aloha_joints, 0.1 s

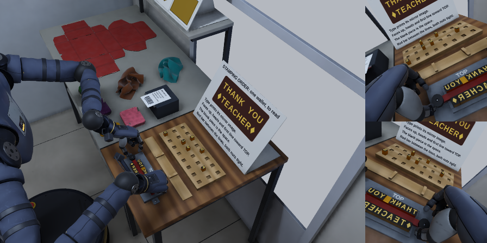R joints 21 73 -28 117 67 -53 32, 492 -307 41, -1 24 -97, 99 13 2, 24, tips 15 17 125, 15 68 125, 7 43 74, -10 40 66, -21 39 60. L joints 71 3 -88 103 31 -93 107, 472 -132 42, 6 -24 -97, -99 -13 -3, 19, tips 13 -22 124, 15 -68 125, 7 -43 74, -10 -40 66, -22 -39 60. Torso joints 630. Camera 347 -934 1061, 26 63 -73, 92 -38 0
[1.231, 0.056, -1.529, 1.795, 0.533, -1.626, 1.875, 0.19, 0.013, -0.022, 0.124, 0.015, -0.068, 0.125, 0.007, -0.043, 0.074, -0.010, -0.040, 0.066, -0.022, -0.039, 0.060, 0.370, 1.268, -0.483, 2.033, 1.161, -0.918, 0.567, 0.25, 0.015, 0.017, 0.125, 0.015, 0.068, 0.125, 0.007, 0.043, 0.074, -0.010, 0.040, 0.066, -0.021, 0.039, 0.060, 0.630]

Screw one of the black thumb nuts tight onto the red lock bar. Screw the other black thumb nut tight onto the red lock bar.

[1.231, 0.057, -1.528, 1.790, 0.532, -1.623, 1.873, 0.00, 0.013, -0.031, 0.124, 0.015, -0.068, 0.126, 0.007, -0.043, 0.075, -0.010, -0.040, 0.066, -0.022, -0.039, 0.060, 0.372, 1.264, -0.483, 2.027, 1.159, -0.916, 0.565, 0.06, 0.020, 0.031, 0.123, 0.015, 0.069, 0.125, 0.007, 0.043, 0.073, -0.010, 0.040, 0.066, -0.021, 0.039, 0.060, 0.630]
